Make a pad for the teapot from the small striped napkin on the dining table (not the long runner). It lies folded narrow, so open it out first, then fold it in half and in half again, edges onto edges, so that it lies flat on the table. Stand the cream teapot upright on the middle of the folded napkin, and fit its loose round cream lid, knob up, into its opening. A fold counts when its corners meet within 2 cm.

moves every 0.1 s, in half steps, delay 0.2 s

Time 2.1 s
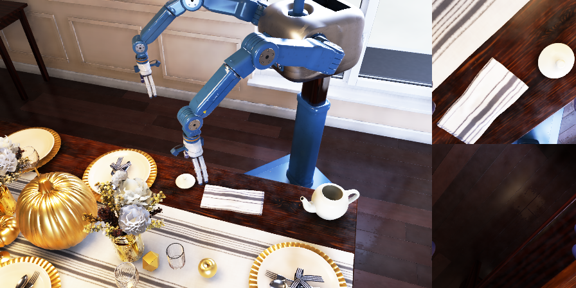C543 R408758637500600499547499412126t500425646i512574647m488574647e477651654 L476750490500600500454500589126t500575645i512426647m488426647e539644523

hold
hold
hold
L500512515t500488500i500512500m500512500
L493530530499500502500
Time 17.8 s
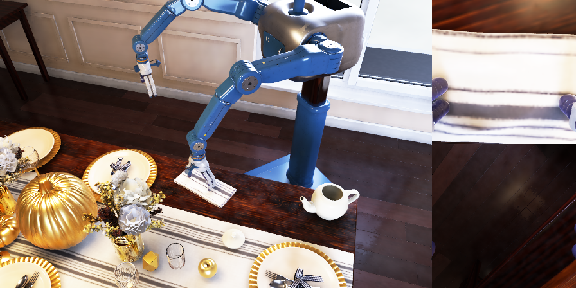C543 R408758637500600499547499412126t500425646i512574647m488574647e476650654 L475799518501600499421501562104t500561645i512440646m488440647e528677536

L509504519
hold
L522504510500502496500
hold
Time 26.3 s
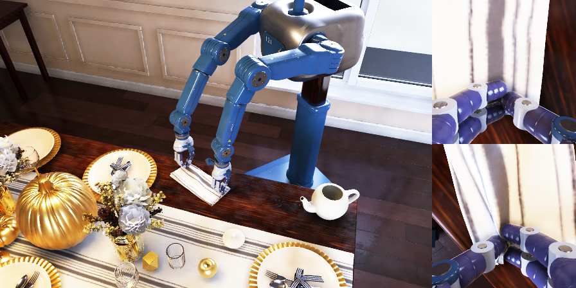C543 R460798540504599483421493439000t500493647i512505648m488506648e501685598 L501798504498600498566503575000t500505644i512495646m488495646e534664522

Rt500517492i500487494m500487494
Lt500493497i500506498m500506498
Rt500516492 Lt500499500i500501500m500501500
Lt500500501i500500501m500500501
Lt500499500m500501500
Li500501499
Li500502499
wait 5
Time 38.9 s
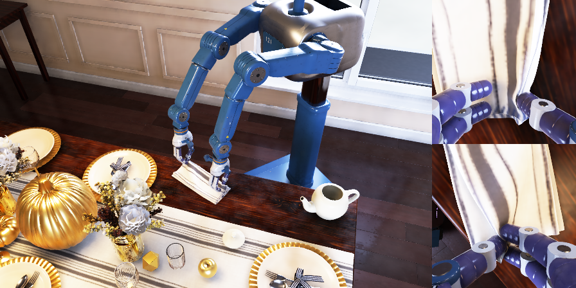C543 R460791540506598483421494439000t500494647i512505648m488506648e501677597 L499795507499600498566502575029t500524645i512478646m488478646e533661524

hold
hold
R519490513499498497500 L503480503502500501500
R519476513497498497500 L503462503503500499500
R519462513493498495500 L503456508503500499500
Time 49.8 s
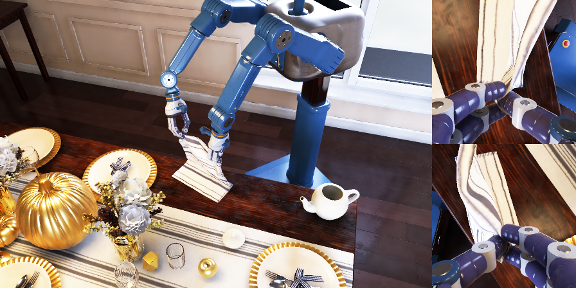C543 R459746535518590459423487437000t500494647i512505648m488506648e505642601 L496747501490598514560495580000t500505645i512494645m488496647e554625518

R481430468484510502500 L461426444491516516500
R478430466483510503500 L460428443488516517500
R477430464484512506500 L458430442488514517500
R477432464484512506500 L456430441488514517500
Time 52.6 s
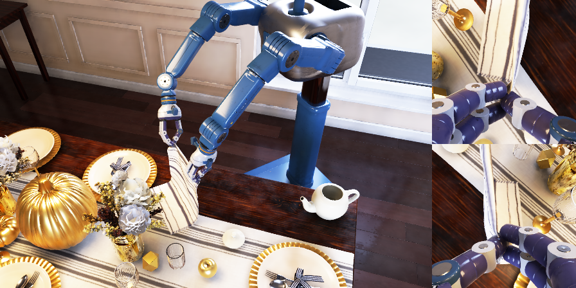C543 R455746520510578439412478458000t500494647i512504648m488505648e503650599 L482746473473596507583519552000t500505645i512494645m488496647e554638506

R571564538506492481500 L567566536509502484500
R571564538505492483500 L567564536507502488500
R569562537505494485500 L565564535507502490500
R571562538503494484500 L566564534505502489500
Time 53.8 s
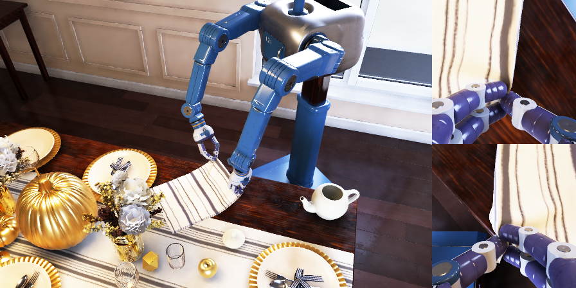C543 R495790542542577452416513447000t500494647i512504648m488505648e500672597 L522789495498597523585490551000t500505645i512494645m488496647e553656499

R539516521497498492500 L538516519502500496500
R532510516498498495500 L531512514502500496500
R520502509499500497500t500516492
L506500501
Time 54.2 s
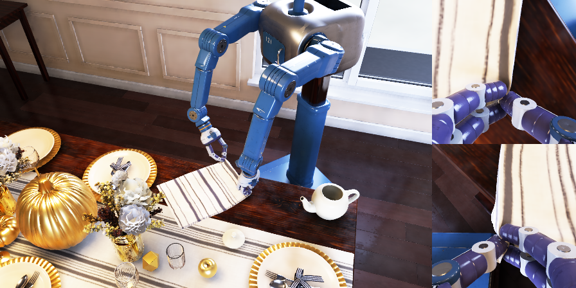C543 R503795547548573452418518445000t500494647i512504648m488506648e500676598 L530795500502597525585486551000t500505645i512494645m488496647e553659498

hold
hold
hold
hold
L505496498
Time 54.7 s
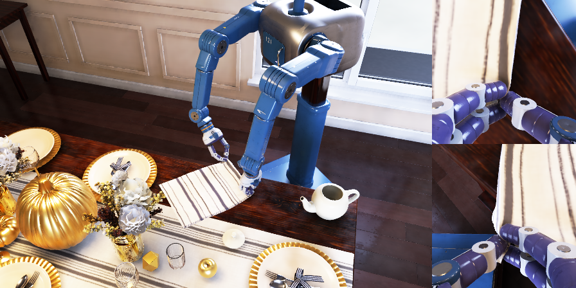C543 R504796548548573452418518445000t500495647i512505648m488506648e500676598 L531795500502597525585485550000t500505645i512494645m488496647e553660498

hold
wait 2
R507500503498500499500 L506506501489502500500
R509504504496500498500 L507514503478504499500
R509506504 L509518504475504498500
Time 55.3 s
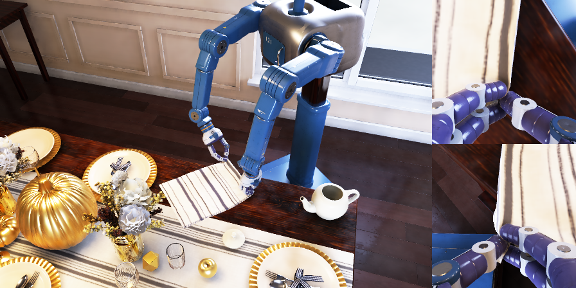C543 R504796548548573451418518445000t500495647i512505648m488506648e500676598 L531796500502597522585486550000t500505645i512494645m488496647e552660499

R507506503496500498500 L507514503480502496500
R507502503 L506508501
L505502498496500498500
hold
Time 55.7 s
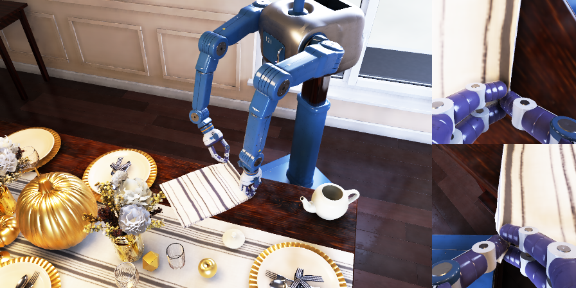C543 R505798548549572450418518445000t500495647i512505648m488506648e499679599 L531799500504599510586491550000t500505645i512494645m488496647e548660503

L507500499498500499500
hold
hold
Rt500515492i500488494 L509500500
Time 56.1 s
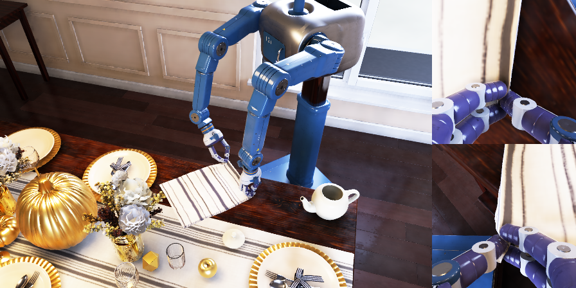C543 R505798548549572450418518445000t500495647i512505648m488506648e499679599 L531799500505600509586492550000t500505645i512494645m488496647e547660504

R508494501499500497500t500507495i500496496m500495496 L513500501501500498500t500496497i500499500m500504497
R509496504t500491498i500510498m500509498 L514500502t500510499i500489501m500490499
R509496504t500481499i500518499m500518499 L514500502t500520500i500482502m500481499
R509496504499498497500t500478500i500520500m500520500 L514498502501500498500t500522501i500482502m500478500
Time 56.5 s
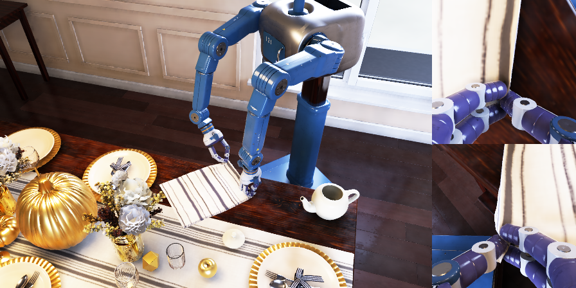C543 R505798548550571450418518445000t500494646i512505647m488506647e499679599 L532799501505599509586491550000t500505645i512493645m488496647e547660504

R510494502t500485501m500514501 L514498502t500515501i500488501m500479501
R512496503499500497500t500494500i500507500 L513498501t500506500i500492501m500483501
L513500501499500497500t500501500i500494501m500486501
R510496502499500497500 L513500501
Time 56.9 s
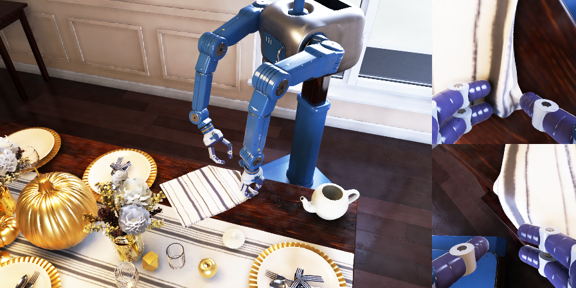C543 R506798549551571451419519445033t500474645i512524646m488524647e499680599 L533799502506599510586490550032t500526645i512477646m488478645e548660503

L513500499502500496500i500496501m500491502
R510496502 L513500499m500494502
R510492502499500497500 L515498500i500499500m500496502
R505472502 L515480500m500498502
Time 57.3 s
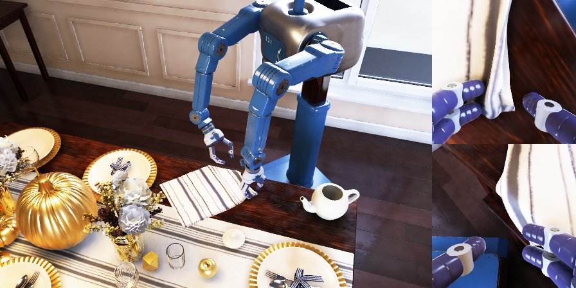C543 R507798549552570450419520445034t500474645i512525646m488525647e499680599 L535798502506599510586489550038t500526645i512473647m488470645e548660503

R499452502496500500500 L511460496500498500500i500502500m500500502
R489444495493498506500 L498446490497500503500i500502500m500505501
R477446488493496510500 L484446482495500507500i500502500m500507500
R459462473495494517500 L455460467493502506500m500506499
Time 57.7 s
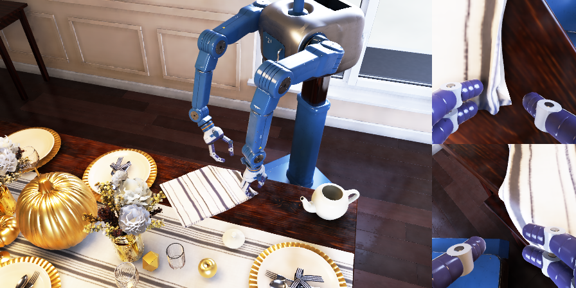C543 R505791549551569449419518444034t500474645i512525646m488525647e499673599 L534792502505599510586490550039t500526645i512473647m488468648e551654502

R443480460496490524500 L430476456493502506500i500501500m500504499
R433490453496486529500 L417484450495504507500
R430490451497486531500 L415486449498504505500
R434490456497488531500 L419486451498504505500
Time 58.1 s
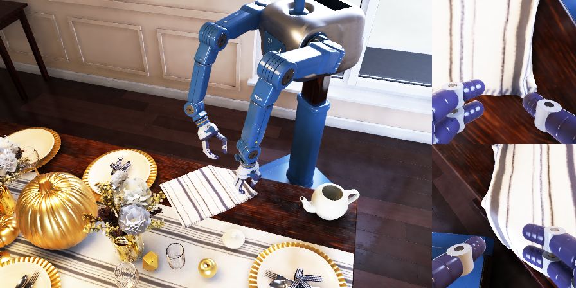C543 R495786543544575450421506439034t500474645i512525646m488525647e500669598 L522787495501600506587496549035t500526645i512474647m488474647e549651504

R445490461499488528500 L429486458
R462490472499490522500 L449488467497502503500
R479492484498494514500 L469492480
R495494496 L489494491
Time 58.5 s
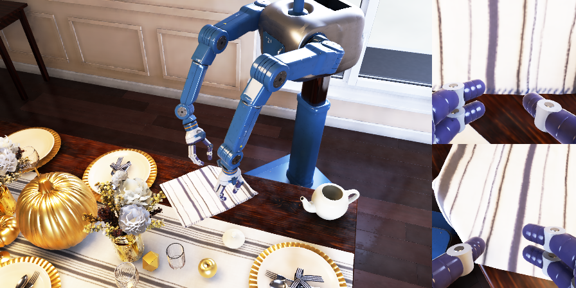C543 R479785533532582453428489431034t500474645i512525646m488525647e500672598 L505784485498600506588499547035t500526645i512475647m488474647e545656507

L501496498499500502500
hold
R510494502
hold
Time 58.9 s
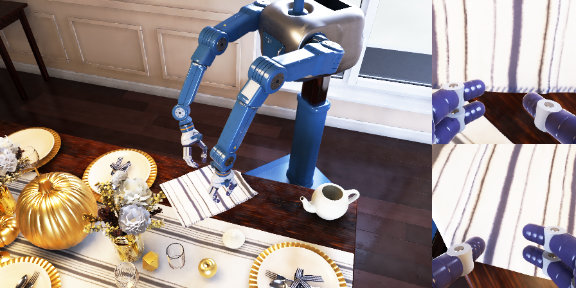C543 R476785532529584454430486430034t500474645i512525646m488525647e500673598 L501784483497600505589500546035t500526645i512475647m488474647e545657507

R510494502
hold
hold
hold
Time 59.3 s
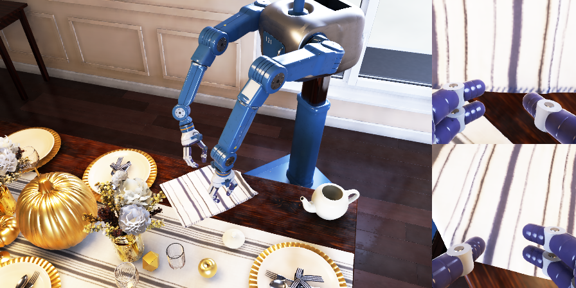C543 R476785531529584454430486430034t500474645i512525646m488525647e500673598 L502784483497600505589500546035t500526645i512475647m488474647e545657507

R512494503
L504498500
R512494503
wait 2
R507516503507500505500 L504526500496500500500
R504540506515502511500 L503554499492500499500
R504546506515502511500 L503562499492500499500
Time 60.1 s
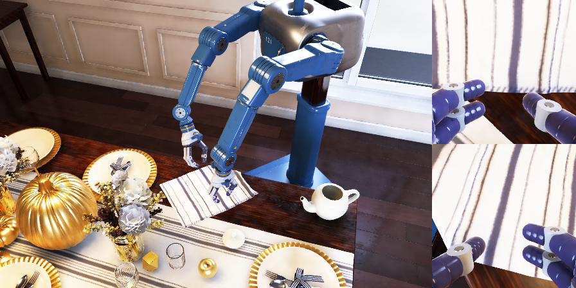C543 R476786531529584454430486430034t500474645i512525646m488525647e500674597 L501784483497600505589501546035t500526645i512475647m488474647e544658507

R504540506511502509500 L503554499494500499500
R508530506507502505500 L504540500
R512520507 L506526501497500501500
R514506508499500502500 L505510502
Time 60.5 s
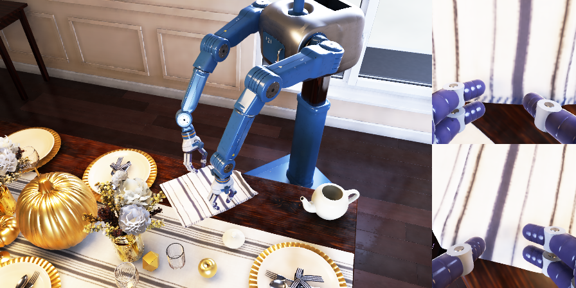C543 R475797532522591464429489430034t500474645i512525646m488525647e502683597 L501798482498600500589501546035t500526645i512475647m488474647e542669509

R512498507
hold
Rt500498501
hold
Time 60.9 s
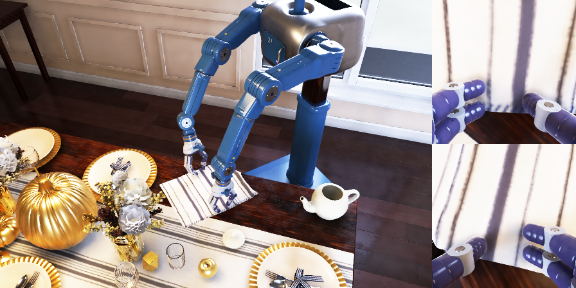C543 R475798532521591464429489430033t500475645i512525646m488525647e502685597 L501799482498600499589502546034t500526645i512475647m488475647e541671509

hold
Rt500503501i500496501m500495500 Lt500496501i500505500m500505500
hold
R511498505495498502500t500504501i500496501m500494500 Lt500496500i500505500m500505500
R510498502494498504500t500505500i500494500m500494500 Lt500494500i500505500m500505500
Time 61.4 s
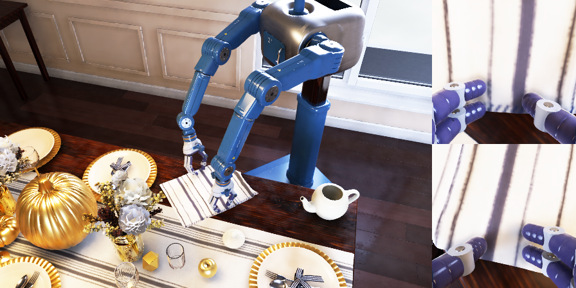C543 R475798532521591464429489430029t500476645i512523647m488522647e502685597 L502799482498600499589502546030t500524646i512478647m488478647e541671509

R510500502494498504500t500505500i500494500m500494500 L501502498499500502500t500494500i500505500m500505500
R510500502494500504500t500505500i500493500m500494500 Li500505500m500505500
R510500502491500505500t500505500i500494500m500494500 Lt500495500i500505500m500505500
R509500500491498505500t500505500i500494499m500494499 L503502499497500501500t500495500i500505500m500505500
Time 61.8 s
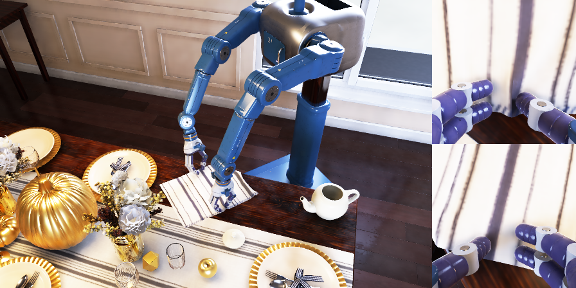C543 R475798533519591462429486431019t500480645i512517647m488516647e502683597 L501799482498600499589503546018t500518646i512483647m488483647e541671509

R511500500494498504500t500504500i500493499m500494499 Lt500495500i500505500m500505500
Rt500504501i500494500m500495500 Lt500495500i500506500m500505500
Rt500503501i500495500m500495500 Lt500495500i500506500m500505500
R510498502t500504500i500495500 Lt500496500i500506500m500505500
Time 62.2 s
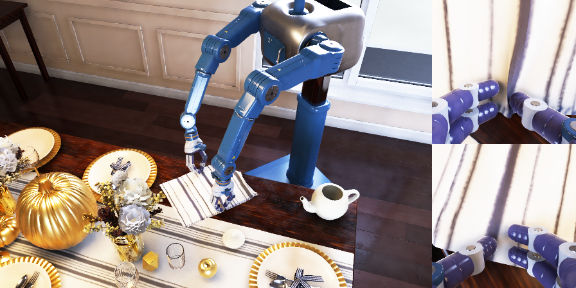C543 R475798533516590460430482431007t500486645i512510647m488510646e502682597 L501799482497600498589503546007t500513645i512489647m488488647e541670509

Rt500505500i500494500m500495500 Lt500496500i500506500m500505500
Rt500505500i500495500m500495500 Lt500496501i500506500m500505500
Rt500504500i500494500 Lt500496501i500506500m500506500
Rt500505500m500495500 Lt500495500m500506500
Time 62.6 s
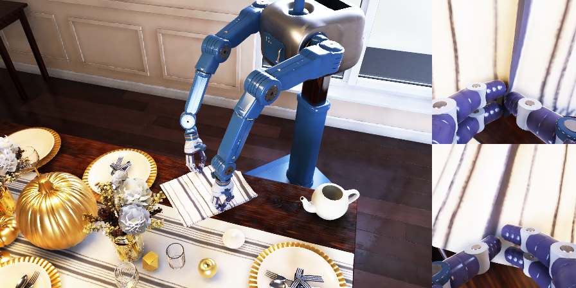C543 R475798532516590459430481431000t500491645i512504647m488507647e502681597 L501799482497600498589504546000t500508645i512495647m488494647e541670509

Rt500505500m500494500 Lt500497499i500504499m500503499
Rt500505500i500498499 Lt500490495i500509496m500508496
Rt500503498i500496498m500496498 Lt500485493i500513494m500511494
Rt500508496i500492496m500492496 Lt500484492i500514493m500513494
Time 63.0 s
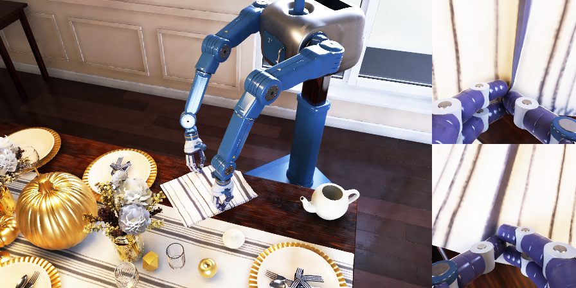C543 R474798532515590459430480431000t500494646i512503648m488505648e502681597 L501799482497600498589504546000t500508646i512495648m488495648e541670509

Rt500513493i500488494m500488494
Rt500514493i500488494m500487494
Ri500488494
hold
hold
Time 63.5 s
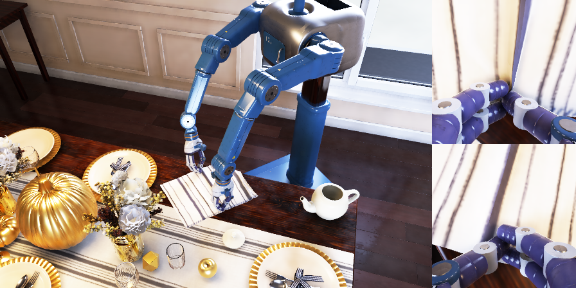C543 R475798532515590459430481431000t500497645i512502647m488504646e502681597 L501799482497600498589504546000t500507646i512496648m488496647e541670509

Rt500511494
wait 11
R515486506496502494500 L504488500504498502500
R513470506493504490500 L505472498505500502500
R509458504493504490500 L505460498505500504500
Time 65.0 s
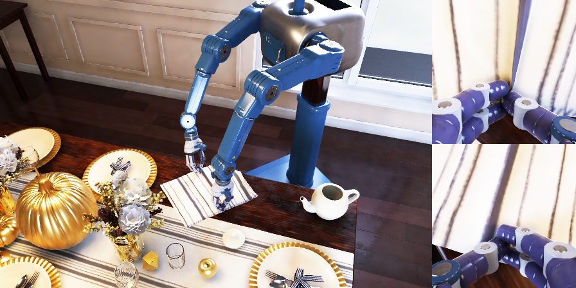C543 R475797533517589458429482432000t500497645i512502647m488503646e502681597 L501797482496600500589503546000t500507646i512496648m488496647e542670509

R513456506492504492500m500490496 L506456501505500504500
R513458506492506492500 L506460501505500502500
R512464503494504493500t500498501i500502500m500501501 L506468501504500502500
R510476502 L504480500
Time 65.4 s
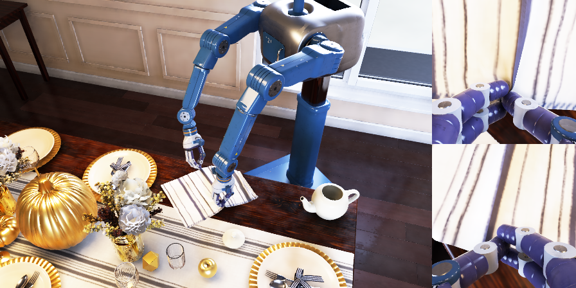C543 R475791533519587454426482435000t500497645i512502647m488503646e501674597 L501790482494600503589504546000t500507646i512496648m488496647e544662507

Rt500498500i500503499m500502500 L503492499502500501500
Rt500499500 L504498500
Ri500500499m500500499
Rt500502499i500498499m500498499
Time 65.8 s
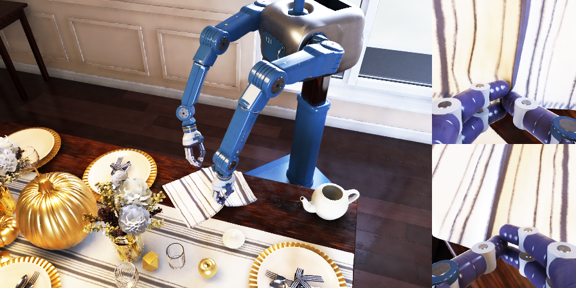C543 R475788532520586454425483436000t500495645i512505646m488505647e501672597 L501788482493600505589504546000t500507646i512496648m488496647e545660506

Rt500503499i500497499m500497499
Li500513494
hold
Rm500498499
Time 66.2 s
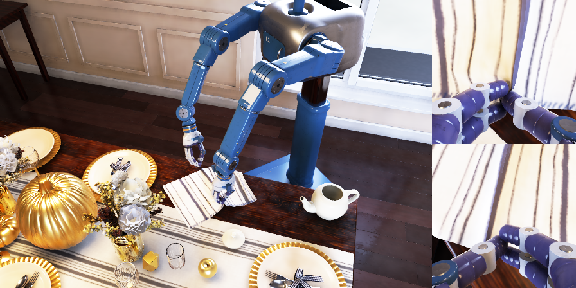C543 R475788532520586454425483436000t500496645i512504646m488504646e501672597 L501788482493600505589504546000t500507646i512496648m488496647e545660506

Rt500502499
hold
hold
hold
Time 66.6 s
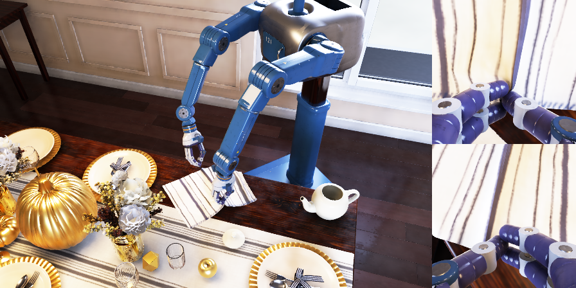C543 R475788532520586454425483436000t500496645i512504646m488504646e501672597 L501788482493600505589504546000t500507646i512496648m488496647e545660506

hold
hold
hold
hold
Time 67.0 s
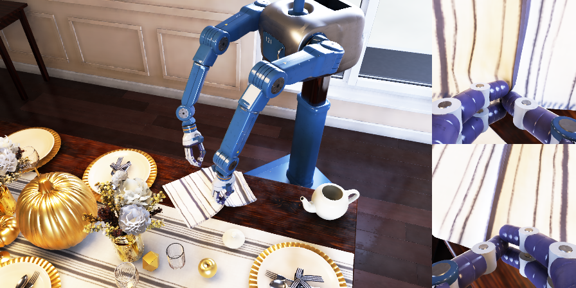C543 R475788532520586454425483436000t500496645i512504646m488504646e501672597 L501788482493600505589504546000t500507646i512496648m488496647e545660506

hold
hold
hold
hold
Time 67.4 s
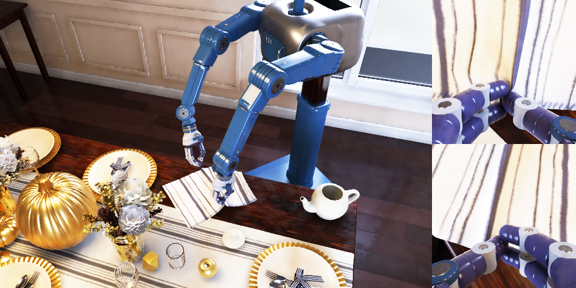C543 R475788532520586454425483436000t500496645i512504646m488504646e501672597 L501788482493600505589504546000t500507646i512496648m488496647e545660506

hold
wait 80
R513496501499496497500 L505512504496500498500
R514500498498492495500t500498500i500502500m500502500 L506526507495500496500
R514502498498490495500t500488501i500511501m500511501 L508530508495500496500
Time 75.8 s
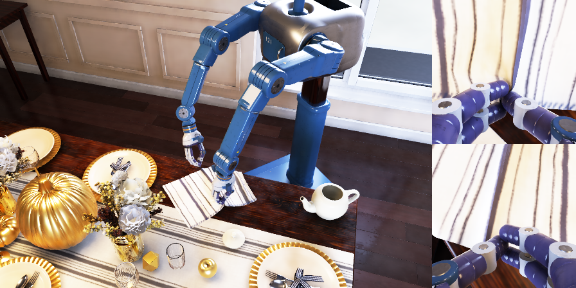C543 R475788532521586454426484435000t500496645i512504646m488504646e501672597 L501789482494600504589504546000t500507646i512496648m488496647e545661507

R512502499500490496500t500480501i500514500m500514500 L508530508495500496500
R513502499500492496500t500480500i500520500m500520500 L508530508493498495500
R515500500500494496500 L508524508495500496500
L507514505496500498500
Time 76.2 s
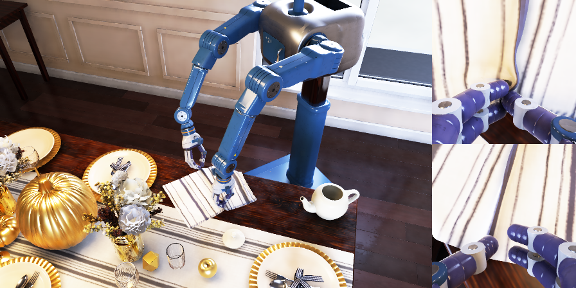C543 R476790531527586456430486430020t500479646i512516647m488516647e500677598 L502796483497600501589502546000t500507646i512496648m488496647e542667509

R512492503499498497500
L505498502
hold
hold
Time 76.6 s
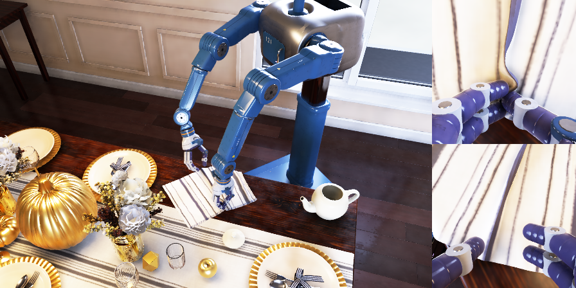C543 R476791531529585457430488429036t500473645i512526647m488526647e500679598 L502798484498600499589502546000t500507646i512496647m488496647e541669510

hold
hold
L504498502
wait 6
L503498499t500485493m500511495
L501498498t500491495i500506496m500506496
L500496500t500502498i500496498m500496498
L500496500t500508499i500490499m500491499
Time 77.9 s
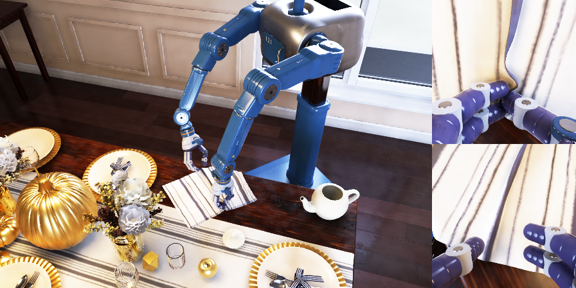C543 R476791531529585457430488429036t500473645i512526647m488526647e500679598 L501799484498600499589502546000t500507646i512496648m488496647e541669510

L501496498t500510500i500490500m500490500
L501498498i500491501
L501498498t500503501i500496501m500496501
L500498500i500499500m500499500
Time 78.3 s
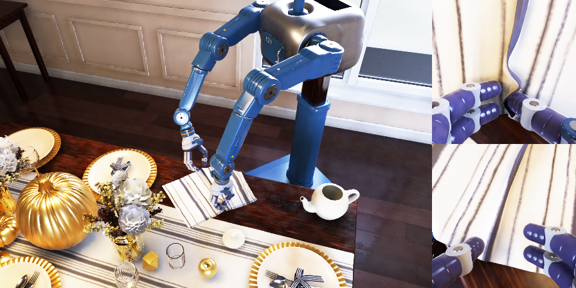C543 R476791531529585457430488429036t500473645i512526647m488526647e500679598 L500798483498600499589502546012t500515645i512487647m488487646e541670510

L500498500
L502500501
L504502500
L506504501
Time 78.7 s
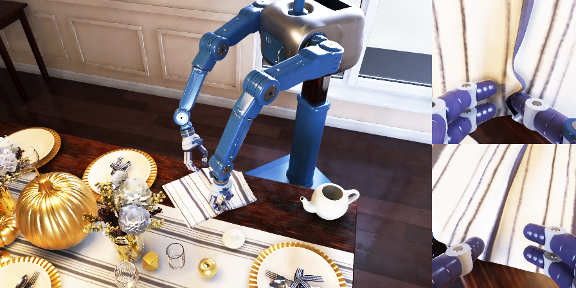C543 R476791531529585457430488429036t500473645i512526647m488526647e500679598 L500799483498600499589502546013t500515646i512486647m488486646e541671510

hold
hold
hold
R508510501507500505500
R508526501514500508500 L504502500500500500500t500501500
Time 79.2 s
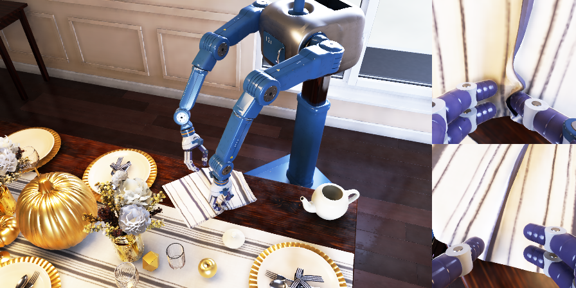C543 R477791531529585457430488429036t500473645i512526647m488526647e500679598 L500799483498600499589502546012t500515645i512486647m488486646e541671510

R510526502512502507500
R511518505507502505500
R514514508
R514510508500498500500 Lt500501501
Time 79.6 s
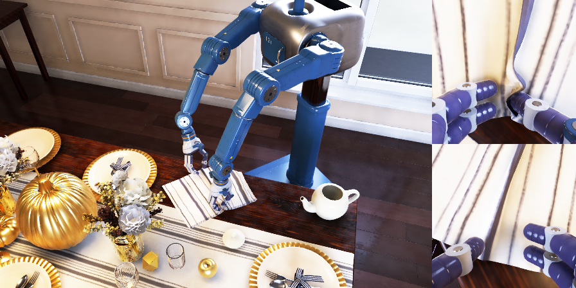C543 R476796530525590464430490429036t500473645i512526647m488526647e502686597 L500799483499600500589501546013t500515645i512486647m488486646e541671510

L506502501
R516502509
Rt500502500i500498500m500498500
Rt500505499i500496499m500496499
